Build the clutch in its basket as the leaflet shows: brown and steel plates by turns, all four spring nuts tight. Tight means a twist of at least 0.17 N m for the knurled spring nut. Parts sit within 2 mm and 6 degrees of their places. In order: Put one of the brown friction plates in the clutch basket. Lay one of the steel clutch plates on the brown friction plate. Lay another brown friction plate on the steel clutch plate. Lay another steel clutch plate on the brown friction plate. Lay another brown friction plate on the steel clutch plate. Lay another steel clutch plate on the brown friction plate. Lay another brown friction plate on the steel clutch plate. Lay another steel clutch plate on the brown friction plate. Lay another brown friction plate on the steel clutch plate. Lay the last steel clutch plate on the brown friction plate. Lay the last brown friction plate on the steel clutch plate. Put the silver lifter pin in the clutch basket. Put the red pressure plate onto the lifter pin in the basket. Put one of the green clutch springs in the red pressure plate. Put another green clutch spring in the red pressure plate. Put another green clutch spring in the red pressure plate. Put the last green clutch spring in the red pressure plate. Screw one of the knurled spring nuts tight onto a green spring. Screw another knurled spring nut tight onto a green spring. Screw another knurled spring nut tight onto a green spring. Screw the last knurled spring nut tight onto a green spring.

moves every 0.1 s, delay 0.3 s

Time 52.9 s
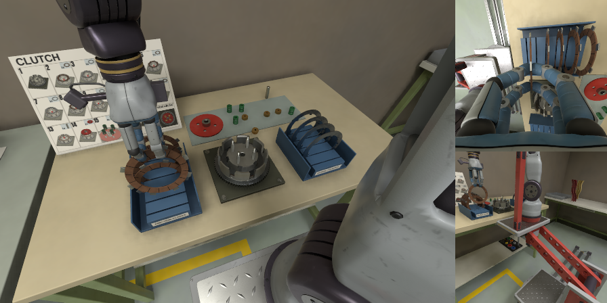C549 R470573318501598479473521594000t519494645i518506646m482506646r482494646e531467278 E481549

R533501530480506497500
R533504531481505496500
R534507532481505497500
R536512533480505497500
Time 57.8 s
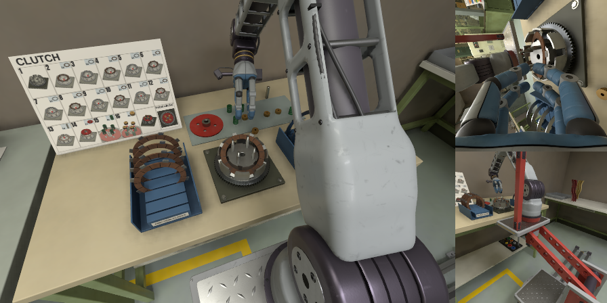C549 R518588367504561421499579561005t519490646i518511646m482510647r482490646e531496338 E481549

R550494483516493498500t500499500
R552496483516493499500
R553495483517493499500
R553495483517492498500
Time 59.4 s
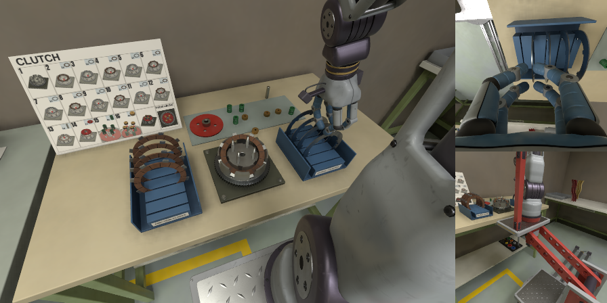C549 R573588351524597503469505595007t519488646i518511646m482511647r482489646e547467278 E481549

R499500500
hold
hold
hold
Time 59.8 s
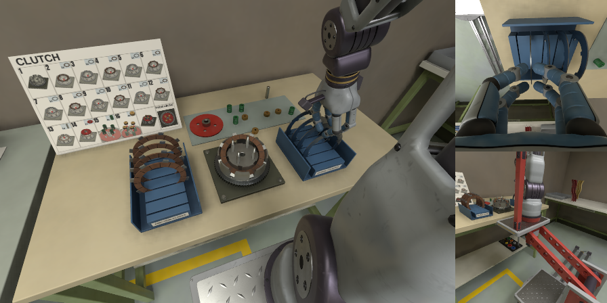C549 R573590351524597509467500594007t519488646i518511646m482511647r482489646e547466276 E481549

R500493500
R497484499500500501500t500498500i500503500m500503500r500497500
R488477498499500503500t500494500i500507500m500506500r500494500
R476476498498500505500t500491500i500510500m500509500r500491500
R463485497498500506500t500489500i500511500m500511500r500489500
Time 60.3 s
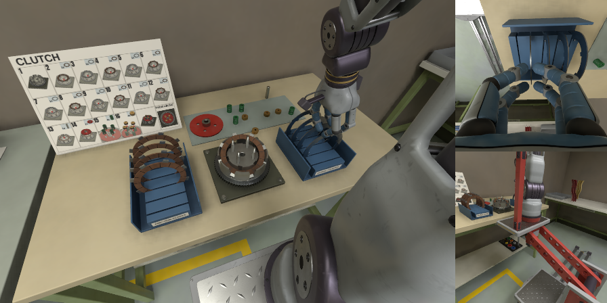C549 R572588351524597509467500594007t519488646i518511646m482511647r482489646e546466274 E481549

R454496494498500506500t500489500i500512500m500512500r500488500
R449507494497500506500t500489500i500512500m500512500r500488500
R448513494497500506500t500489500i500512500m500512500r500488500
R449517494498500506500t500489500i500512500m500512500r500488500
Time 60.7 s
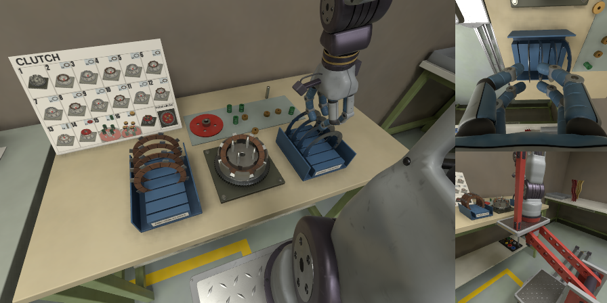C549 R564581350519598507467500594024t519480646i518520646m482519647r482481646e545466268 E481549

R450517492499500506500t500489500i500512500m500512500r500488500
R450518492498500506500t500489500i500512500m500512500r500488500
R451519493498500507500t500488500i500512500m500512500r500488500
R455520494498500506500t500490500i500511500m500511500r500489500
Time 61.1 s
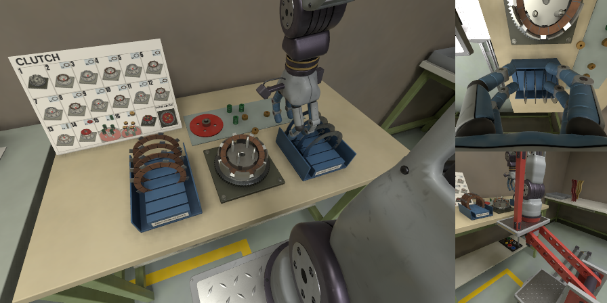C549 R541585347511599504467500594055t519464646i518535646m482535647r482465646e544466271 E481549

R462521495498500506500i500507500
R475520497
R489518498499500504500
R497512499
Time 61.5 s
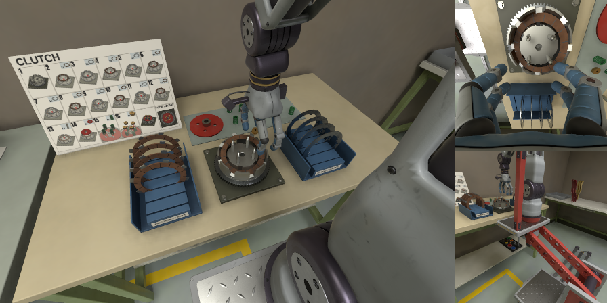C549 R522593344504600501467500594082t519451646i518549647m482548647r482451646e540467278 E481549

hold
R501501500
hold
hold
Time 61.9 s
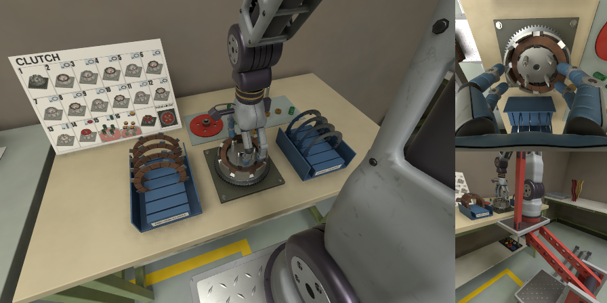C549 R517599343500600500467500594085t519449646i518550647m482551647r482449646e539467282 E481549

hold
R500501500
R501504500
R502506500
R501506500
